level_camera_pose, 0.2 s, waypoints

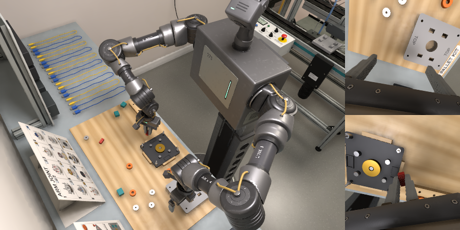R -47 1152 792, 0 100 0, -91 0 41, 13. L 113 1095 422, 0 100 0, 73 0 69, 110. Base. Camera 1250, 5 79 62, 100 -7 0
R488788448500600500409500541013 L528774356500600500573500569110 B500500500

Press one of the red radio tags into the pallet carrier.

R491788447499600500417500556000
